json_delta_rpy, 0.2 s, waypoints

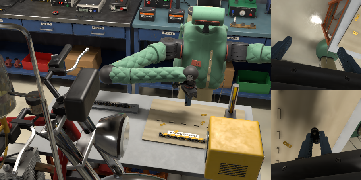R 584 -100 80, 0 1 -100, -91 -42 0, 17. L 647 427 279, 0 0 -100, 0 -100 0, 110. Base. Camera 2142 -201 1342, -79 -11 -60, -12 99 -1

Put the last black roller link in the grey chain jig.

{"right": {"position": {"x": 2.1, "y": -50.5, "z": 1.0}, "rotation": {"roll": -0.5, "pitch": 0.0, "yaw": -4.5}, "grip": 0.00}, "left": {"position": {"x": -0.3, "y": 0.1, "z": 0.1}, "rotation": {"roll": 0.1, "pitch": 0.0, "yaw": 0.0}}, "base": {"forward": 0.0, "left": -0.1, "turn_left": 0.0}}
